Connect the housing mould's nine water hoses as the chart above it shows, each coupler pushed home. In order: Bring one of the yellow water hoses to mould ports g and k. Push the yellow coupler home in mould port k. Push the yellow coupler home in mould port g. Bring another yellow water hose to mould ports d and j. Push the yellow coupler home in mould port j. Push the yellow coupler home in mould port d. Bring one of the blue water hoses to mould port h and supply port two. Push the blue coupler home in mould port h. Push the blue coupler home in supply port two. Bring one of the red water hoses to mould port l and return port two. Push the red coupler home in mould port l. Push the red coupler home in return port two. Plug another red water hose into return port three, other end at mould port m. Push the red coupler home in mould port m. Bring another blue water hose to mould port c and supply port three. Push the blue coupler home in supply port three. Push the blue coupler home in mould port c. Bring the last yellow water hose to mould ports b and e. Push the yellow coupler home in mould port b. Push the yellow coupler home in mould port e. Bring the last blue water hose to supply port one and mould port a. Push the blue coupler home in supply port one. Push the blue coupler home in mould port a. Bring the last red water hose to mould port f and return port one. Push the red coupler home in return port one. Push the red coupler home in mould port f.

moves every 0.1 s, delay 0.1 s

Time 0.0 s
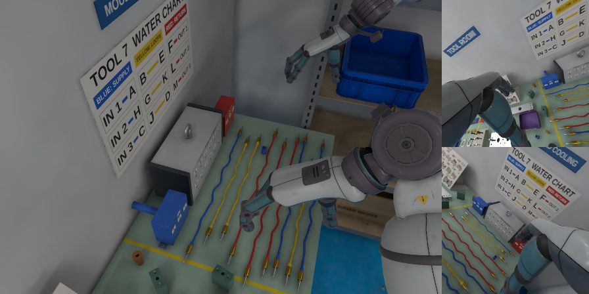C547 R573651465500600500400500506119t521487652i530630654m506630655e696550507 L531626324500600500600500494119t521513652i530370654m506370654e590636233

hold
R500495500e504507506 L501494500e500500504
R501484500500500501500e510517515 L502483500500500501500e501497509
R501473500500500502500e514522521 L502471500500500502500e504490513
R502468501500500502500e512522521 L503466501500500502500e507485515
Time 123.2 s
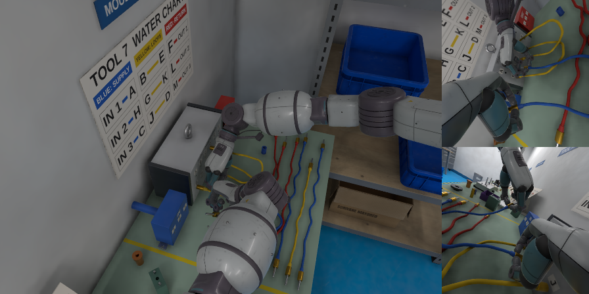C547 R496731418489597477447475419001t524541633i527570635m509556579e610646419 L496714378460589479547500412001t526458633i529429635m509444578e487645260

R501501501501501500500
hold
R500500500
hold
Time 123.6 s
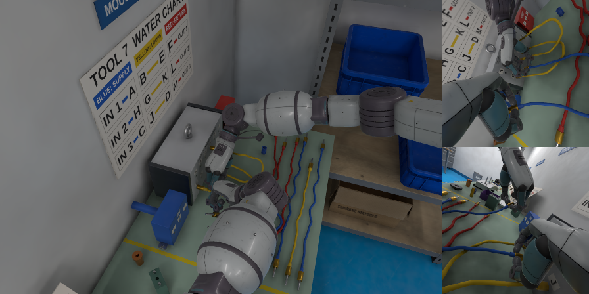C547 R496731418489597478446476419001t523542633i530570635m509556579e611646419 L496714378460589479547500412001t526458633i529429635m509444578e487645260

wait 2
R500499501 L500499501
hold
Lt502487495
hold
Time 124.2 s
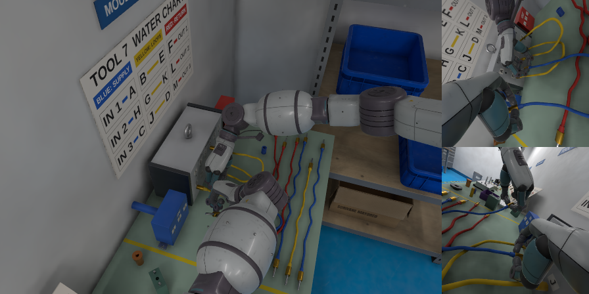C547 R496731418489597478446476419001t523542633i530570635m509556579e611646419 L496714378460589479547500412001t526458633i529429635m509444578e487645260

hold
hold
hold
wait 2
R498500502502499498500
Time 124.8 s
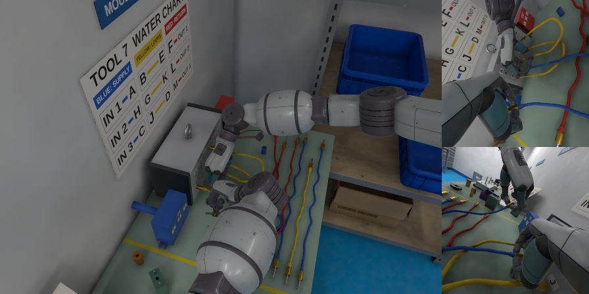C547 R496731418489597478446476419001t523542633i530570635m509556579e611646419 L496714378460589479547500412001t526458633i529429635m509444578e487645260

R497499503504498497500
R496498504506498496500
R497498504507498495500 L499500500
R497497504507497495500
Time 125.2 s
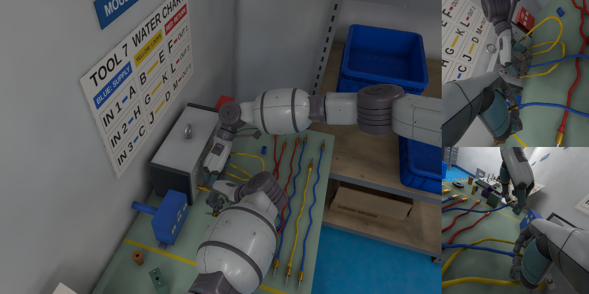C547 R496731420494598484446483417001t523542633i530570635m509556579e609644419 L496714378460589479547500412001t525458633i529429635m509444578e487645260

R498496503507497495500e489486501
R498497504506498496500e491486501
R499497504505498497500
R500499502503499498500
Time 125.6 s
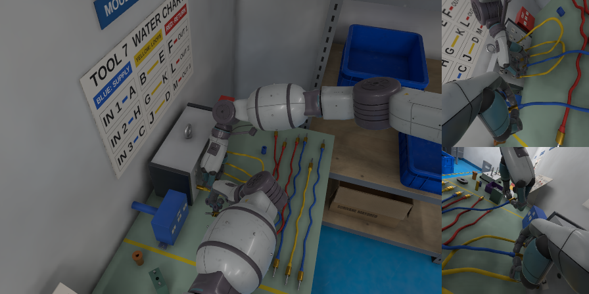C547 R495730422500600493448494415000t523542633i530570636m509556579e605639419 L496714378460589479547500412001t526458633i529429635m509444578e487645260

hold
hold
hold
R499501501
R499502502
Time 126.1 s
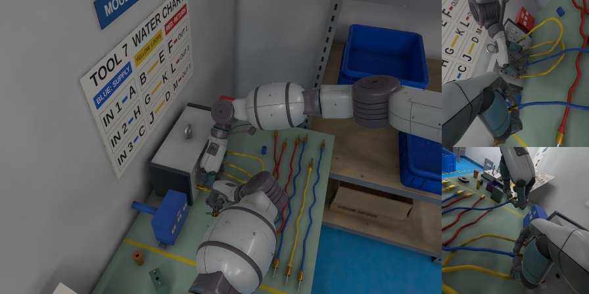C547 R495730422501600495449496414000t523542633i530570636m509556579e604638419 L496714378460589479547500412001t526458633i529429635m509444578e487645260

hold
R498500501
R497500501 Li501514491
R495500501
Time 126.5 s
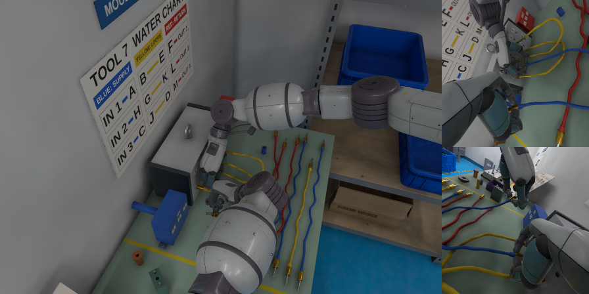C547 R495730422501600495449496414000t523542633i530570636m509556579e603638419 L496714378460589479547500412001t526458633i529429635m509444578e487645260

R495501502
R495501502
hold
hold
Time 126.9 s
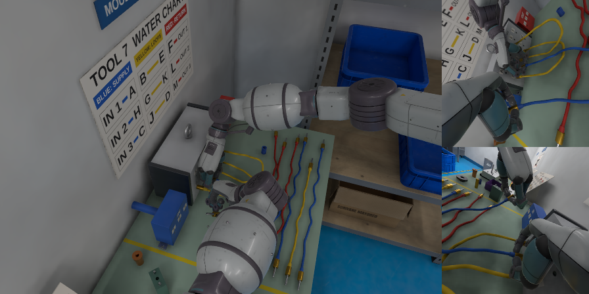C547 R493730423501600495449496414001t523542633i530570636m509556579e601639417 L496714378460589479547500412001t525458633i527429635m509444578e487645260

hold
hold
R498501501503500503500
R496501501505501507500
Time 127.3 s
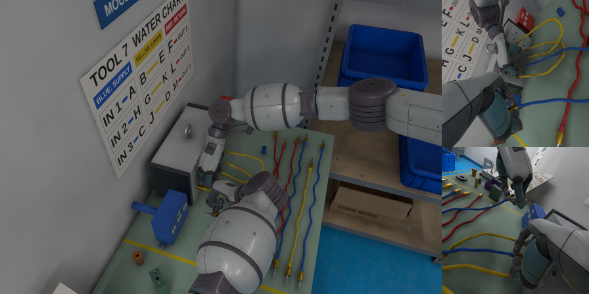C547 R493730423501600495449496414001t524542633i530570636m509556579e601639417 L496714378460589479547500412001t525458633i527429635m509444578e487645260

R496501501507501510500
R496500501507500511500
R496501501506500511500
R495501501506501511500
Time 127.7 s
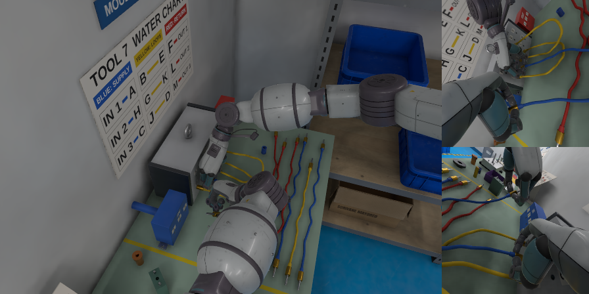C547 R491730423488599505448498415001t524542633i530570636m509556579e609639422 L496713378460589479547500412001t526458633i527429635m509444578e487645260

hold
hold
hold
R496502501500500501500
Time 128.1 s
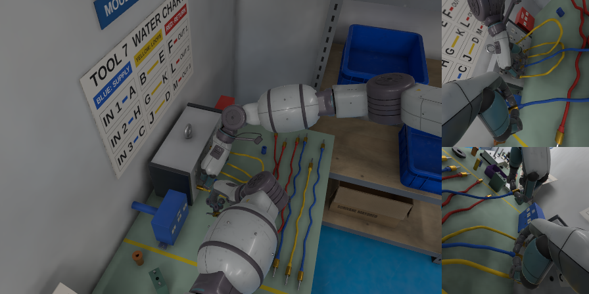C547 R491730424480598509447497415001t524542633i530570636m509556579e615640425 L496713378460589479547500412001t526458633i527429635m509444578e487645260

hold
hold
hold
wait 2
R496502500500499501500t502514495m500499501
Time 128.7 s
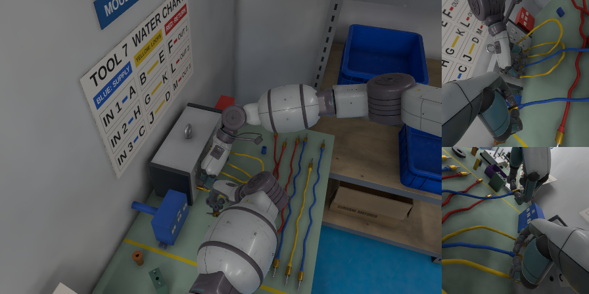C547 R491730424480598509447497415001t524542633i530570636m509556579e615640425 L496713378460589479547500412001t526458633i527429635m509444578e487645260

R497502500500498501500t502506497i499494495m500499506
R499502500500497501500t501498500i498504498m500500507
R500502500500495501500t501495501i498509499m500498510
R503502499500492501500i498510500m500499509e497500499
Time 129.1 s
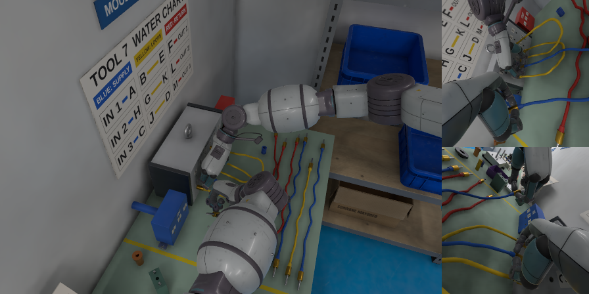C547 R491729424479597509450497414002t524541633i529572635m509555585e615640425 L496714378460589479547500412001t526458633i527429635m509444578e487645260

R506503497500489501500t500496501i498510501 Lt501488495
R509504496501487502500t499496500i497509501
R510504495501488502500i496508501
R507503497501492501500t500505500i499498501
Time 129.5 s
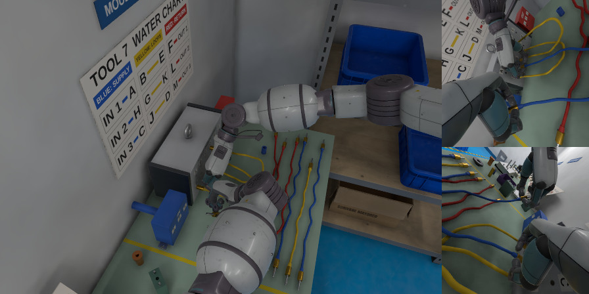C547 R493730422475597506463496407010t523537633i526581635m509554592e615640424 L496714378460589479547500412001t526458633i527429635m509444578e487645260

R503501499t502504501i500496501
hold
Rt502499500i501494500
Ri501494499
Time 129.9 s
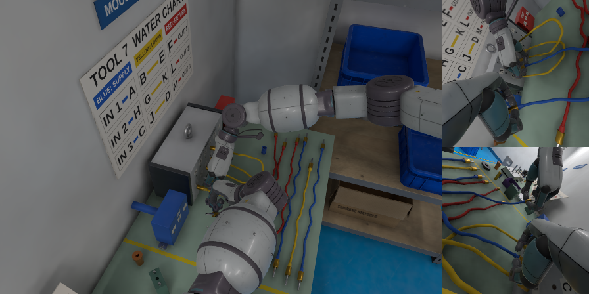C547 R494730422474596506468497405007t522538634i526578636m509554592e615641424 L496714378460589479547500412001t526458633i527429635m509444578e487645260

Ri501494499
Ri501495500
Ri500495500
Ri500495500
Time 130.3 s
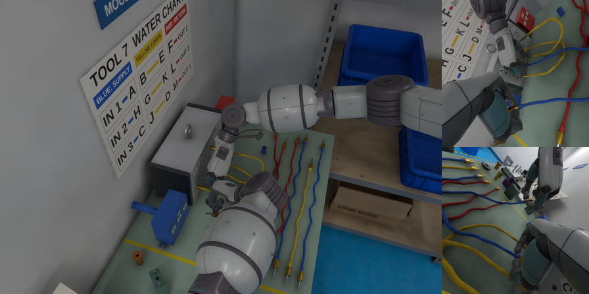C547 R494730422474596506468497405005t522537634i527571635m509554592e615641424 L496714378460589479547500412001t526458633i527429635m509444578e487645260

Ri501495500
Rt502502500i500499500
Rt502506498i501498498m500500499
Rt502510497i501494497m500500497
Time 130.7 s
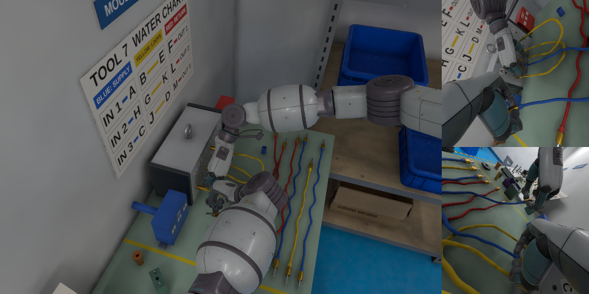C547 R494730422474596506468497405003t523537634i528567636m509554592e615641424 L496714378460589479547500412001t526458633i527429635m509444578e487645260

Rt502512495i501491495m500499496
Rt502511496i501491496m500500496
Rt502512495m500500496
Rm500500496 Lt500488495i503515490
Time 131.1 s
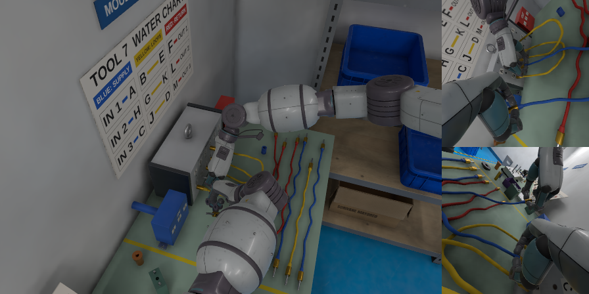C547 R494730422474596506468497405000t523540633i528566635m509554588e616641424 L496714378460589479547500412001t526458633i527429635m509444578e487645260

Rt502512495i502491495m500500496
R497501501m500500496
R493501502
R489500502t502512495m500500496
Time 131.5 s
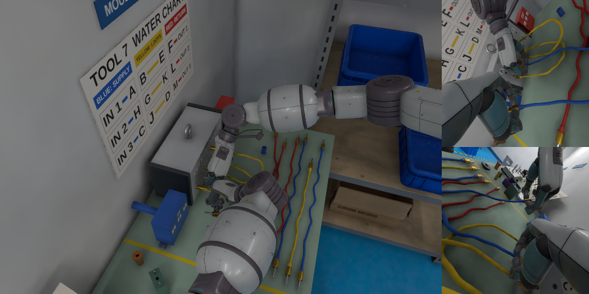C547 R494730422475597506467497405000t524540634i528566635m509554583e615641424 L496714378460589479547500412001t525458634i531430635m509444578e487645260

R486499503
R484500504
R482500506i501491495m500502498
R481502507
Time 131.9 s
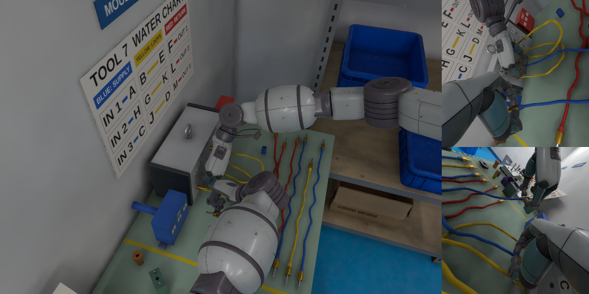C547 R492729422474596506467497406000t527542633i528566635m509554580e612641422 L497713378460589479547500412001t525458634i531430635m509444578e487645260

R481504509499499500500
R483504509 Lt502487495
hold
hold
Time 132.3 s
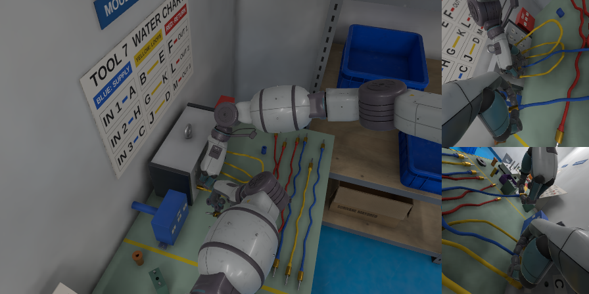C547 R489729423475597507466498406000t527542633i528567635m509556578e608641420 L497713378460589479547500412001t525458634i531430635m509444578e487645260

hold
hold
hold
hold
hold
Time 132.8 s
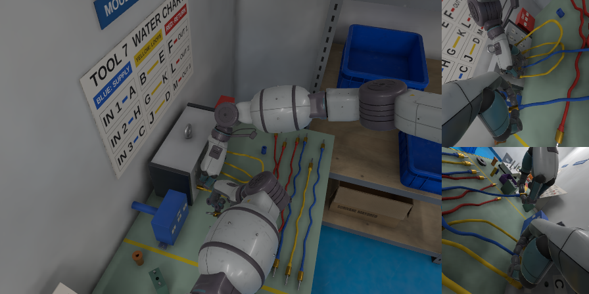C547 R489729423475597507466498406000t527542633i528567635m509556578e608641420 L497713378460589479547500412001t525458634i531430635m509444578e487645260

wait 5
Lt503487494
hold
hold
hold
hold
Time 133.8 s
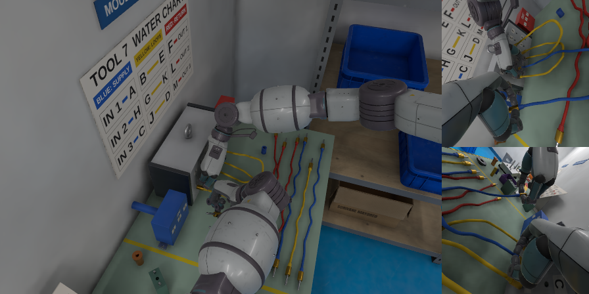C547 R489729423475597507466499406000t527542633i528567635m509556578e608641420 L497713378460589479547500412001t526458634i531430635m509444578e487645260

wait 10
R492503507e491499495
R497503505e498498499
R502503503
R505503501
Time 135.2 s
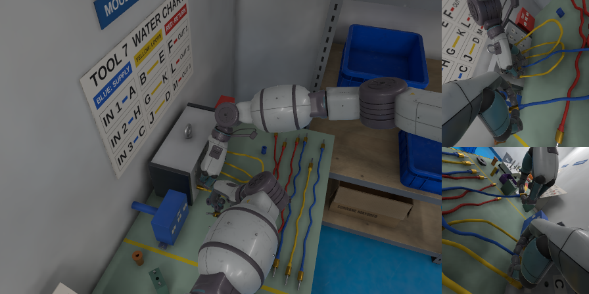C547 R489729423475596507466498406000t527543633i528567636m509556578e609640421 L496713378460589479547500412001t526458634i531430635m509444578e487644260

Rt498506497i501495496m500499503 L500501501t504487494
R503503501t498498499i499506498m500498509
Rt499493500i499513499m499500510
R502503501t499491502i498514500m499500511
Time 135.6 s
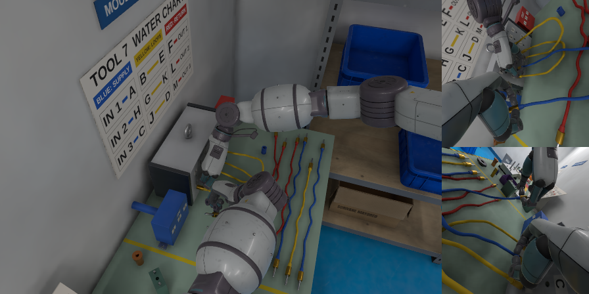C547 R490729423475597507467498406000t525543633i527568635m509555582e610640422 L496714378460589479547500412001t527458634i531430635m509444578e487645260

Rt500490502i498513501
Rt500491501i498510501
Rt501493500i499508501
Ri499506502
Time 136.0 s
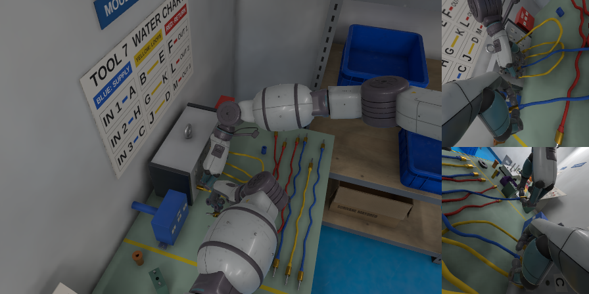C547 R491729423475597506467497406011t523537633i526581634m508555592e611640422 L496714378460589479547500412001t527458634i531430635m509444578e488645260

hold
R501503501t502496501i500502502
R504495500501501501500i500501502
R508485498502504502500t502497501
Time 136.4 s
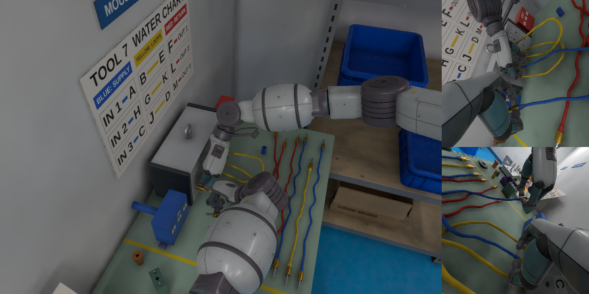C547 R491729423475597506468497405015t523534632i525585635m508555593e611640422 L496714378460589479547500412001t527458634i531430635m509444578e488645260

R512471496503508503500t501499501i500499500 L498499501500501499500
R514462494503510503500t499503500i500496499e538474523 L498499500500503499500
R516469492503513503500t499504500 L495501498500507497500
R514483491503515503500 L493504496501512494500
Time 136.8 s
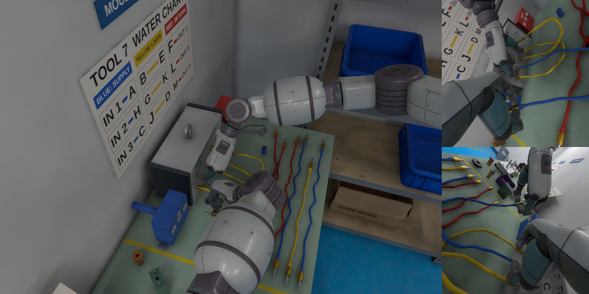C547 R494719422473595513459500409017t525532633i525584636m508555593e623634430 L495714379461590479545499411001t527458634i531430635m509444578e487644260

R512493490502516503500 L490506496501515492500
R508494491502516503500 L490507497501516492500
R508494491502516503500 L490505498500516492500
R510496491502516503500e513480508 L490505497500516492500e492485482
